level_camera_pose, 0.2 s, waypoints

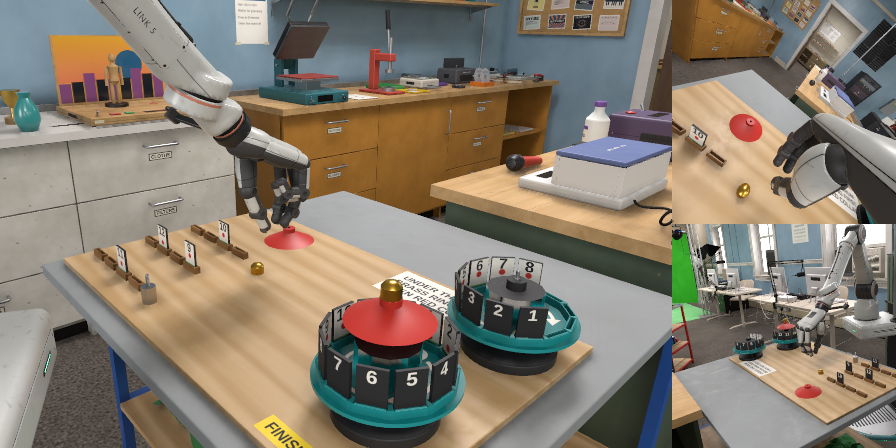R -112 339 960, 6 100 5, 69 -7 72, 15, tips 21 48 177, 33 85 179, 9 85 178, -14 57 94, -30 55 85. Base. Camera 465, 1 34 94, 100 -2 0
R472585490506600505569493572015t500500500i500500500m500500500r500500500l500500500 B500500500

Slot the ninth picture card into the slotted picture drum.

R459586491505600505571493570016
